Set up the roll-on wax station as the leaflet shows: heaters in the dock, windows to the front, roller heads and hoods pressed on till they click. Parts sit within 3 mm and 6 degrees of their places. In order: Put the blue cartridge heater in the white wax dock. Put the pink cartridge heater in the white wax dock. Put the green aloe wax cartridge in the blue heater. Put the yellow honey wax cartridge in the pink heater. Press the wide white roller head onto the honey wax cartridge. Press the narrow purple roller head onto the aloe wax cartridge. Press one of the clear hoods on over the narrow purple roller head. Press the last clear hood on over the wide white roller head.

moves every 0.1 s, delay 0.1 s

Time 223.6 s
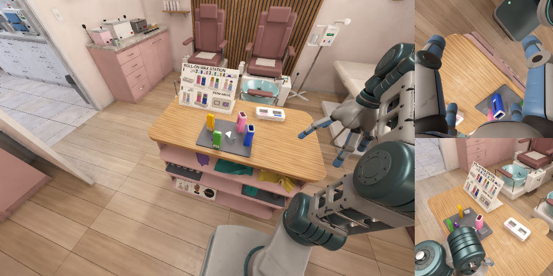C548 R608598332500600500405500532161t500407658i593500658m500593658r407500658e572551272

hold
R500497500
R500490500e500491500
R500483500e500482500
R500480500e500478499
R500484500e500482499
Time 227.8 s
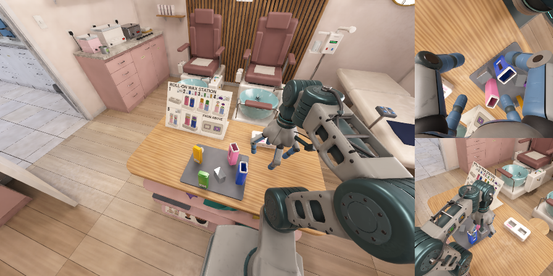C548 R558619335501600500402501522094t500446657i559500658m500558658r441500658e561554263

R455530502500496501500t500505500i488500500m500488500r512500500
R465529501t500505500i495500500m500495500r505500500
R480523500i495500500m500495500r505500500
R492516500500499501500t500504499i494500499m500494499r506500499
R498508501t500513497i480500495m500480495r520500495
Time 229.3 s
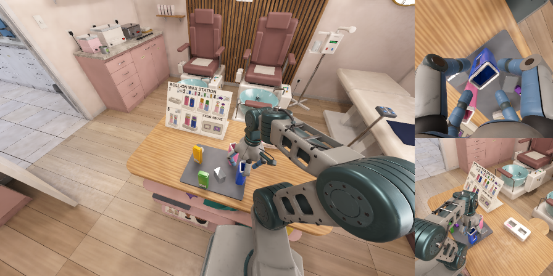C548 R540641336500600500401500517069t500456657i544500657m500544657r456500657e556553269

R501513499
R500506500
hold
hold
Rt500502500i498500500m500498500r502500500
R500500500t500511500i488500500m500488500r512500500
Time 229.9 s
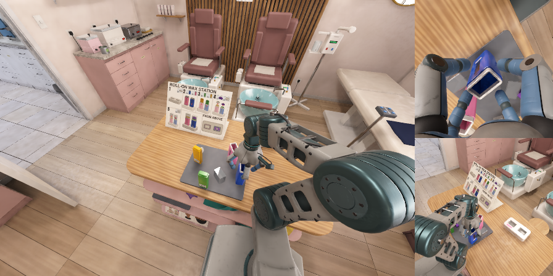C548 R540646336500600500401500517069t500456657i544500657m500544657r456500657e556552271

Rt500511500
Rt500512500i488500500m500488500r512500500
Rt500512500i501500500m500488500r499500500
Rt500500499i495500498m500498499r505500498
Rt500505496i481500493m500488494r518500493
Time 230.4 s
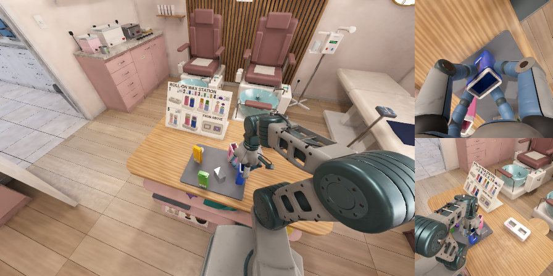C548 R540646336500600500401500517036t500473658i538500659m500528658r463500658e556552271

Rt500516490i464500483m500473484r536500483
Rt500526485i452500471m500462474r547500471
Rt500523487r547500471
Rt500522488m500464476
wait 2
R500493500
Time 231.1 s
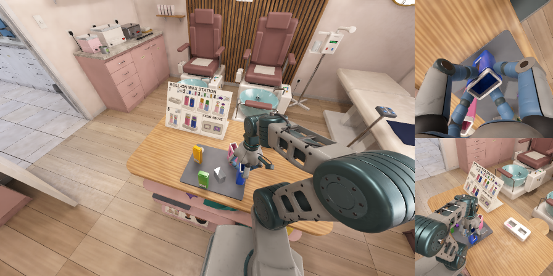C548 R540646336500600500401500517031t500474654i535500657m500525655r465500657e556552271

R500484500
R502471501500501500500
R506461504500503500500
R515461511500510500500e496500498
R525466519500516500500
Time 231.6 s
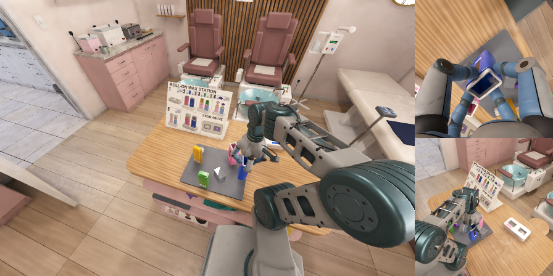C548 R542633337500600500402500520031t500474654i535500657m500525655r465500657e557553268

R535474528500522500500
R542480534500527500500
R543485536500529500500
R542489537500529500500
R541492539500529500500
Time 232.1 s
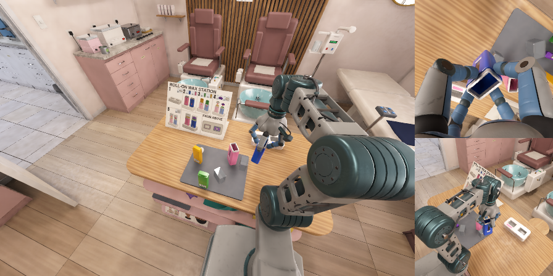C548 R562621353500600500421500561031t500475654i535500657m500525655r465500657e556551279

R540496541501529499500
R538500542501529499500
R536504543501529499500t500521489i453500471
R536509544501529499500
R537513543501529500500
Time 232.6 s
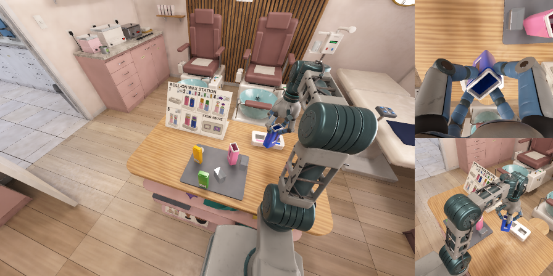C548 R583620375500600499464501593031t500475654i535500657m500525655r465500657e563553303

R537517542501529500500
R537521541501529499500
R533524537501525499500
R527523530501520499500
R517519519502513499500
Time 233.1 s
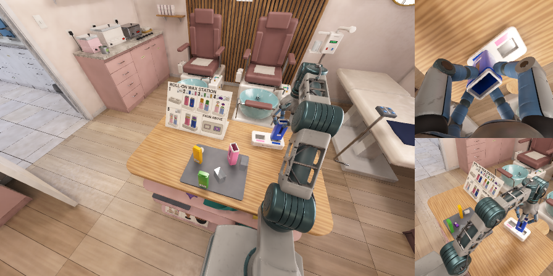C548 R602631395500600499513501599031t500475654i535500657m500525655r465500657e575568327

R507515509502506500500
R500507503501502500500
R500502501
hold
hold
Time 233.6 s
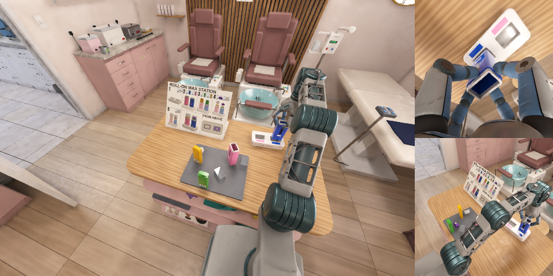C548 R606636399500600500522500597031t500475654i535500657m500525655r465500657e579575332

hold
hold
R499502501t500520490i453501470r547501470
R499506501
R500509500
R500510500
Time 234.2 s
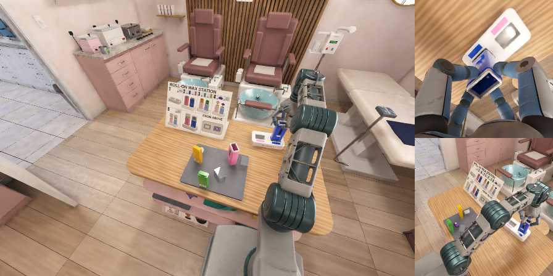C548 R605638399500600500522500598031t500475654i535500657m500525655r465500657e578575332

R500513500
R500514500
R500513500
R500509500
R500505500
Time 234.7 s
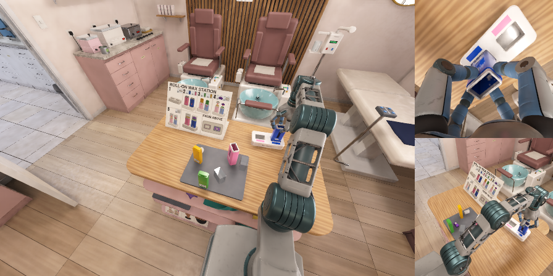C548 R605645399500600500522500598031t500475654i535500657m500525655r465500657e578575333

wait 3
Rt500510496i473501489m500481491r527501489
Rt500501500i501500500m500501500r501500500
Rt500498500i502500500m500502500r498500500
Rt500496500i504500500m500504500r496500500
Rt500489501i508500500m500512501r492500500
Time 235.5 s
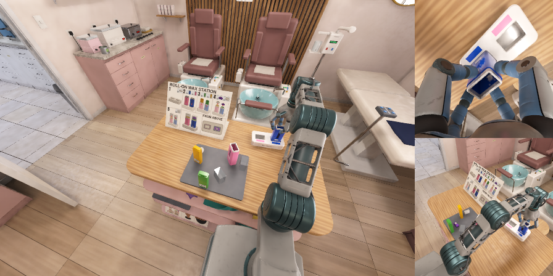C548 R605646399500600500522500598036t500472655i538500658m500528656r463500658e578575333

Rt500487502m500514501r492500499
Rt500490502i503500500m500511501r497500500
Ri499500500m500506501
Rt500498501
Rt500498501
R500496500
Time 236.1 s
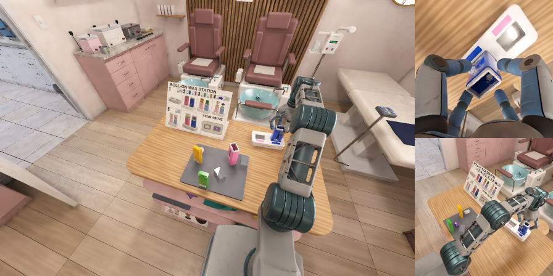C548 R605646399500600500522500598064t500459657i543500658m500542657r457500658e578575333

R500489499
R497482497500499500500
R491475495500498500500
R478474489500496500500t500499500i501500500m500502500r499500500
R463477481500494500500
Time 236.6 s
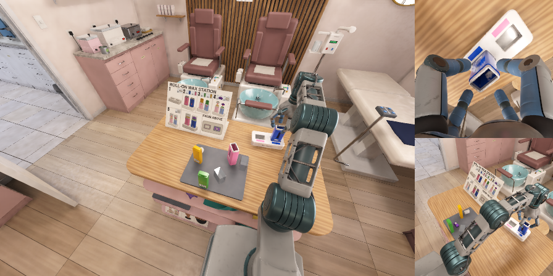C548 R604638398500600500521500598066t500457658i543500658m500542657r457500658e577573331

R451481475500492500500
R446483472499491500500
R444485470499490500500
R443487470499490500500
R442490470499490500500
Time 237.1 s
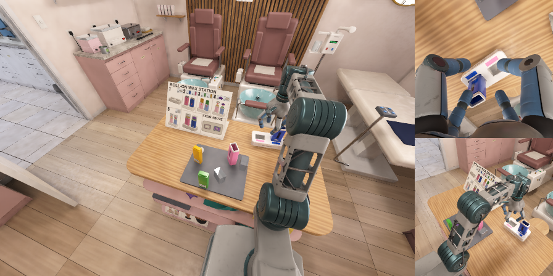C548 R579628385500600501506499600069t500456658i543500658m500544657r456500658e561558315

R442495471499490500500
R442501472499490501500
R442507474499490501500
R447512477499491500500
R456514481499492500500
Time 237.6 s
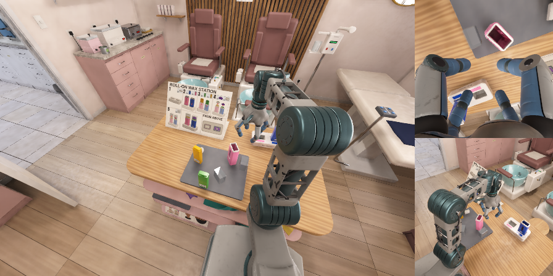C548 R545628369500600501486499599069t500456658i544500658m500544657r456500658e545551297

R470515487499495501500
R485514493499497501500
R495510498
R499505500
hold
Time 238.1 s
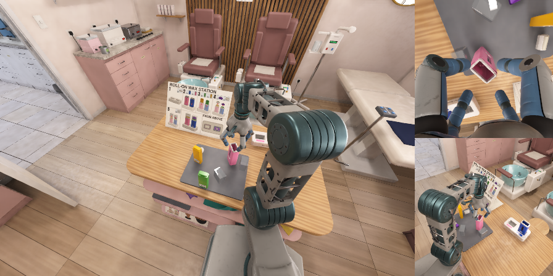C548 R534634365500600500479500598069t500456658i544500658m500544657r456500658e543551295

hold
hold
hold
R501505499500501500500
R501511499
R501519499500502500500
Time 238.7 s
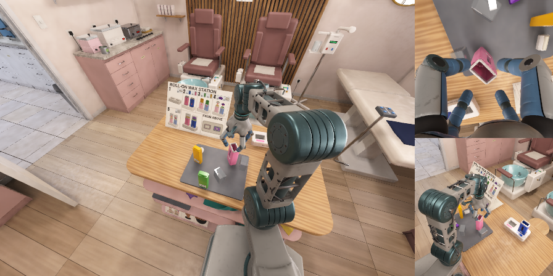C548 R534636365500600500479500598069t500456658i544500658m500544657r456500658e543551296

R501523500
R500520500
R500513500
R500507500
hold
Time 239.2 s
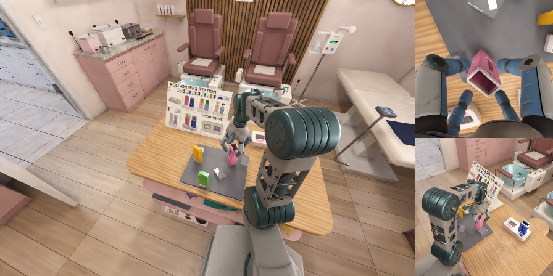C548 R534645364500600499481501598069t500456658i544500658m500544657r456500658e543552299

hold
Rt500507500i493500500m500494500r506500500
Rt500513500i487500500m500488500r512500500
Rt500513500i487500500m500488500r512500500
Rt500506500i487500500m500488500r513500500
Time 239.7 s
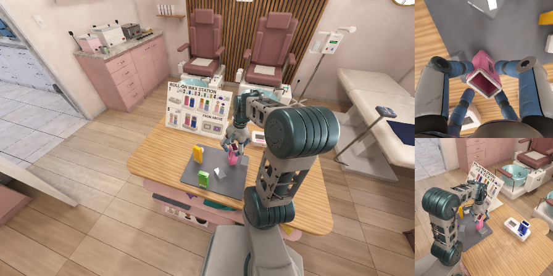C548 R534646364500600500481500598055t500464658i535500658m500538658r464500658e543552299

Rt500502499i495500500m500497499r509500500
R500501500t500515494i484500493m500480492r515500493
Rt500527487i470500482m500464481r529500482
Rt500535482i460500472m500452471r538500473
Rr536500475
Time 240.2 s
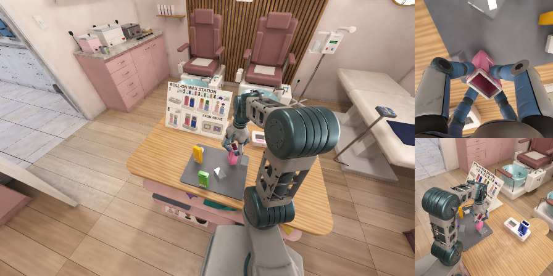C548 R534646364500600500481500598051t500466657i526500657m500536658r475500656e543552299

R500499500t500533483m500453471
R500493500i462500474r535500476
R500485500
R501473501501499500500
R503464504500497500500
R507466512500493500500
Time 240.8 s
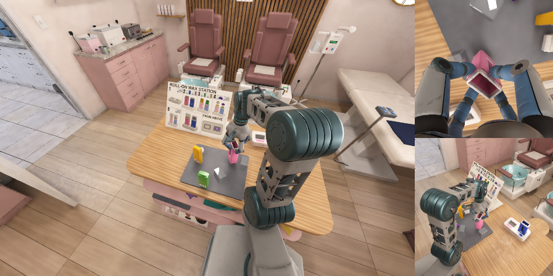C548 R534640365500600500481500598051t500466657i526500656m500536658r476500655e543551297

R512475521500488500500
R520485531500481500500
R528492538500476500500
R536498539500473500500
R541502535500472500500
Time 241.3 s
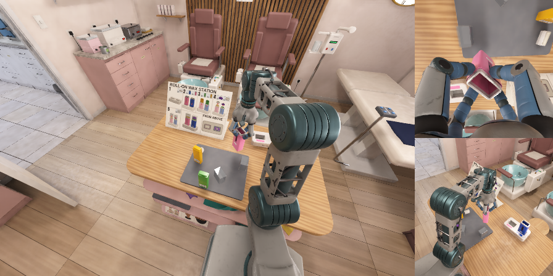C548 R543628377500600500455500589051t500466657i526500656m500536658r476500655e547553306

R545505530501472500500
R548507527501472500500
R548509527501472500500
R547511527501472500500
R542512525501475499500r534500477
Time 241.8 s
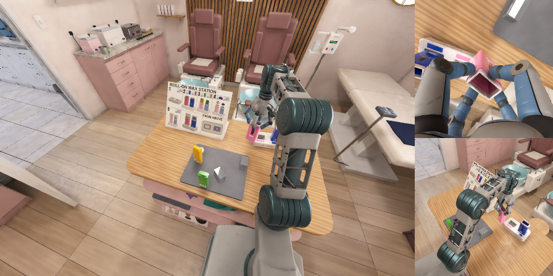C548 R567631393499600499416500554051t500466657i526500656m500536658r476500655e560562322

R535511522501479499500
R523508516501485500500
R514505510501491500500
R507502504
R502500502501499499500m499452470
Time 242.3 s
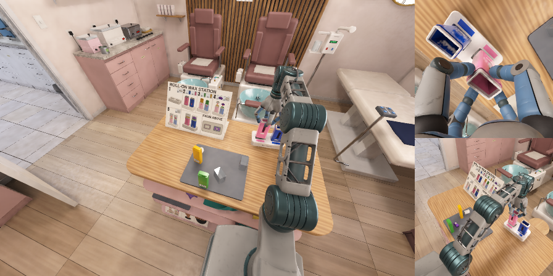C548 R583636403500600499403500523051t500467657i526500656m500536658r476500655e569572333

hold
R499499500
hold
hold
R499503500
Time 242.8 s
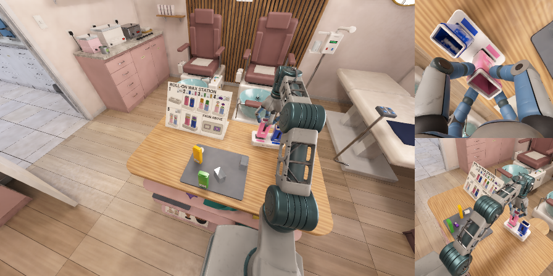C548 R584636404500600500402500522051t500466657i526500656m500536658r476500655e569573333

R498506499
R499508499
R500510500m499452469r533500478
R500513500
R500515500
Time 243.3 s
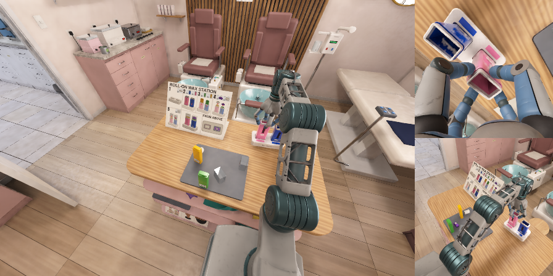C548 R583640404500600500402500522051t500466657i526500656m500536658r476500655e569572333

R500513500
R500509499
R500504500
hold
hold
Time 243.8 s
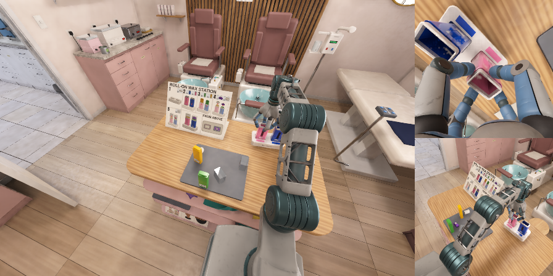C548 R583645404500600500402500522051t500466657i526500656m500536658r476500655e569573333

hold
R500500499t500518493i479500489m499473488r518500491
Rt500501500i499500500m500500499r499500500
R500499500t500498500i502500500m500502500r498500500
Rt500496500i504500500m500504500r496500500
Rt500491500i514500500m500508500r486500501
Rt500490500i515500500m500508500r485500501
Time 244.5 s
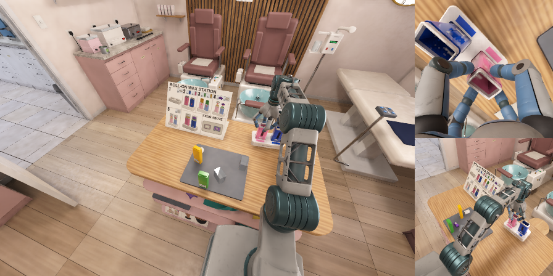C548 R583645404500600500402500522057t500463658i529500657m500539658r472500656e569573333

Rt500496500i511500501m500502500
hold
Ri501500500
Rt500501500m500498500
R500496500
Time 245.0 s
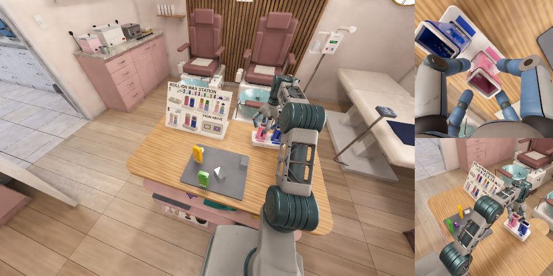C548 R583645404500600500402500522069t500456658i542500658m500544658r458500657e569573333

R500490500
R497482497
R493476494
R484475486t500505499i496500500m500495499r504500500
R472479475
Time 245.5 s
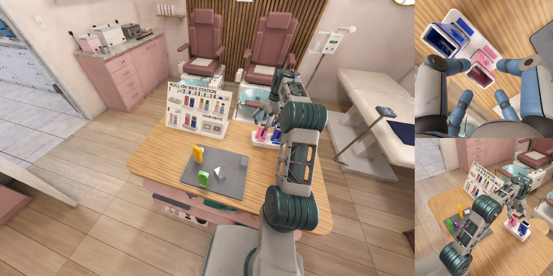C548 R580636401500600501402500522065t500458658i542500657m500542658r458500657e567569329

R462484465499501500500t500501500i499500500m500498499r500500501
R456487460t500507498i489500497m500488497r511500497
R454490458499501501500t500500501i499500500m500499500r501500500
R453492458t500508498i487500496m500488497r513500496e479480460
R452493458499501500500t500498501i504500501m500504501r497500501
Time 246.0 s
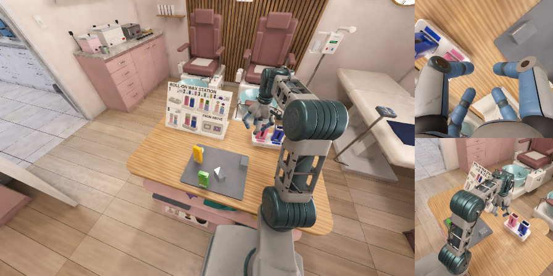C548 R559630383500600501403500523052t500463657i535500656m500534656r465500656e559557313

R451494458499501500500
R451494459m500507502
R452495459499501501500i503500501r497500501
R451496459
R451496459499501500500
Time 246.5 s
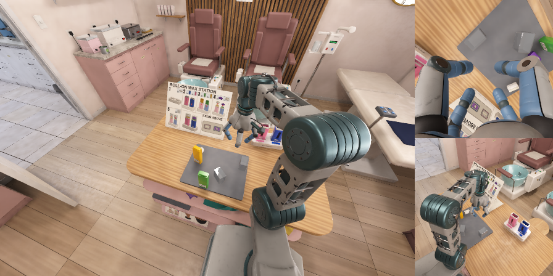C548 R533627361500600501403500525057t500462657i538500657m500538657r463500657e550551293

R451498458499501500500
R451500458
R451504459499501501500
R453507460
R458511464499501500500
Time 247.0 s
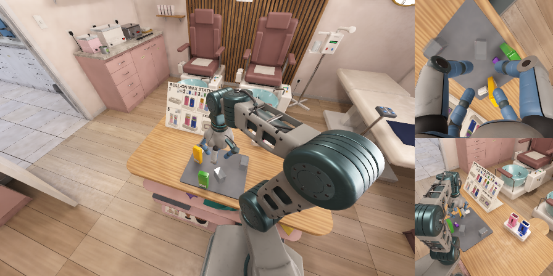C548 R507627339500600501404500527057t500462657i538500657m500538657r462500657e546551279

R467514472
R479516482
R490515491
R497511497
hold
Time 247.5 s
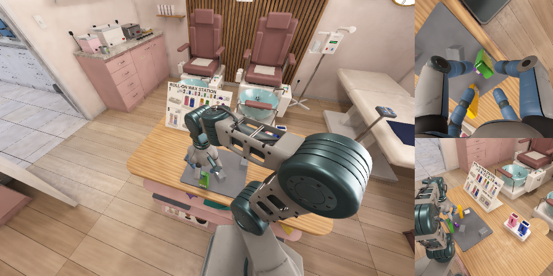C548 R495635328501600500404501528057t500462657i538500657m500538657r462500657e542551277

hold
hold
hold
R500502500500501500500
R500505500501502500500
R500511499503503499500
